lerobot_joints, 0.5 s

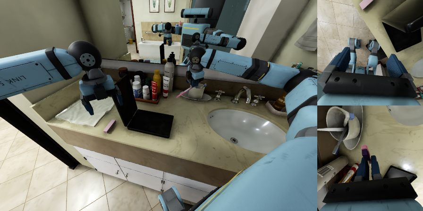R joints 75 75 -70 111 72 -101 -38, 528 -519 201, 10 -26 -96, -94 30 -18, 10. L joints 94 14 -84 99 -85 96 -94, 510 -28 252, 0 0 -100, 0 -100 0, 94. Torso joints 280. Camera 141 -43 510, 66 -39 -64, -51 -86 0
{"right_j1.pos": 75.0, "right_j2.pos": 75.0, "right_j3.pos": -69.6, "right_j4.pos": 110.9, "right_j5.pos": 72.4, "right_j6.pos": -100.8, "right_j7.pos": -38.1, "right_grip.pos": 10, "left_j1.pos": 94.4, "left_j2.pos": 13.9, "left_j3.pos": -84.0, "left_j4.pos": 99.2, "left_j5.pos": -84.7, "left_j6.pos": 96.2, "left_j7.pos": -94.2, "left_grip.pos": 100, "t1.pos": 280.2}

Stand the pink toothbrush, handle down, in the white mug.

{"right_j1.pos": 79.1, "right_j2.pos": 76.4, "right_j3.pos": -72.9, "right_j4.pos": 106.5, "right_j5.pos": 65.3, "right_j6.pos": -103.9, "right_j7.pos": -51.2, "right_grip.pos": 0, "left_j1.pos": 94.4, "left_j2.pos": 13.9, "left_j3.pos": -84.0, "left_j4.pos": 99.2, "left_j5.pos": -84.7, "left_j6.pos": 96.2, "left_j7.pos": -94.2, "left_grip.pos": 100, "t1.pos": 280.0}
